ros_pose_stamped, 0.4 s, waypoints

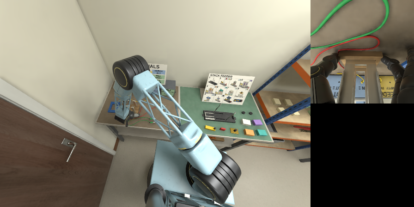R 481 537 24, 54 5 -84, -6 100 3, 105, tips 0 -69 176, 30 113 166, 0 59 178, -30 113 166. Camera 9 216 1008, 54 9 -84, 17 -98 0
pose: {position: {x: 0.4807, y: 0.5373, z: 0.0243}, orientation: {x: -0.024, y: 0.959, z: 0.020, w: 0.281}}
gripper: {position: 0.1046}
thumb: {thumb_x: 0.0000, thumb_y: -0.0686, thumb_z: 0.1759}
index: {index_x: 0.0303, index_y: 0.1132, index_z: 0.1663}
middle: {middle_x: 0.0000, middle_y: 0.0593, middle_z: 0.1781}
ring: {ring_x: -0.0303, ring_y: 0.1132, ring_z: 0.1659}

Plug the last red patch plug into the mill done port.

pose: {position: {x: 0.5369, y: 0.5429, z: 0.0250}, orientation: {x: -0.023, y: 0.959, z: 0.024, w: 0.281}}
gripper: {position: 0.0896}
thumb: {thumb_x: 0.0000, thumb_y: -0.0560, thumb_z: 0.1764}
index: {index_x: 0.0303, index_y: 0.1021, index_z: 0.1733}
middle: {middle_x: 0.0000, middle_y: 0.0402, middle_z: 0.1771}
ring: {ring_x: -0.0303, ring_y: 0.1003, ring_z: 0.1742}
